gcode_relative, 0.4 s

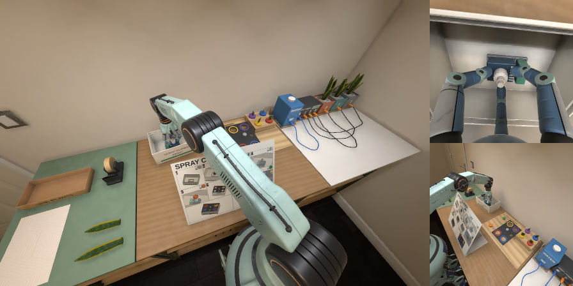R 652 247 67, 0 1 -100, 31 95 0, 38, tips 0 -27 147, 24 14 147, -23 13 147. Base. Head -18 50. Camera 41 186 709, 61 -20 -77, -31 -95 0

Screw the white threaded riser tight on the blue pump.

G91 G1 X-0.2 Y-0.4 Z0.4 A-0.1 B-0.3 C48.9 S37.2
